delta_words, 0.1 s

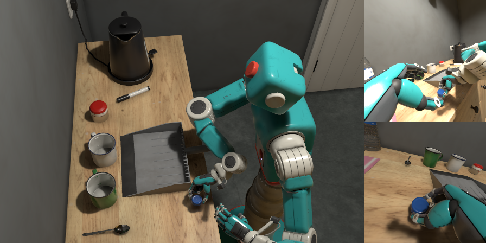R 43 1072 572, -21 80 -56, -93 0 36, 17, tips 10 11 82, 9 49 83, 4 29 45, -6 27 40, -14 26 36. L 127 957 476, -12 55 82, 88 45 -17, 52, tips 9 0 82, 14 -62 83, 3 -62 83, -8 -62 80, -19 -63 71. Camera 1916, 0 78 63, 100 0 0

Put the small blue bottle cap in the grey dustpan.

R left 17 up 20 away 20 ccw 1 close 15t500507499i501494499m500500501r500500500l501500501 L left 6 down 5 away 29 tipnear 2 cw 5 tipleft 5 open 1t500500500i500500500m500500500r500500500l500500500
